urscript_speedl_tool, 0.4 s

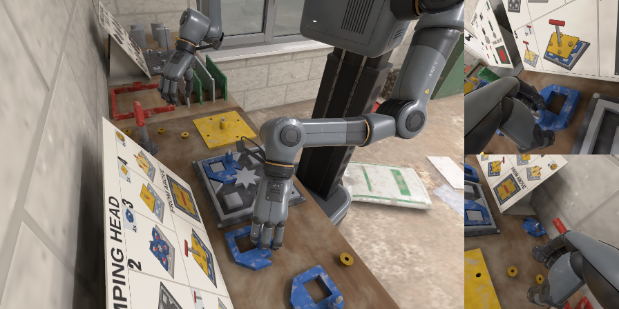R -153 411 738, 0 100 0, -55 0 -83, 44, tips 17 17 123, 26 77 124, 6 77 124, -15 77 121. L 77 509 321, 0 100 0, 19 0 98, 36, tips 17 -21 123, 26 -73 125, 6 -73 125, -15 -74 121. Camera 1324, 2 66 75, 100 -2 0

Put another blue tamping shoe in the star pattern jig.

speedl(in_tool([0.000, 0.000, 0.000, 0.00, 0.00, 0.00]), a=5) # right
rq_move(139) # right
set_thumb([0.000, 0.000, 0.000]) # right
set_index([0.000, 0.000, 0.000]) # right
set_middle([0.000, 0.000, 0.000]) # right
set_ring([0.000, 0.000, 0.000]) # right
speedl(in_tool([0.000, 0.000, 0.000, 0.00, 0.00, 0.00]), a=5) # left
rq_move(196) # left
set_thumb([0.000, -0.010, 0.000]) # left
set_index([-0.001, 0.016, 0.000]) # left
set_middle([0.000, 0.016, 0.000]) # left
set_ring([0.001, 0.016, 0.000]) # left
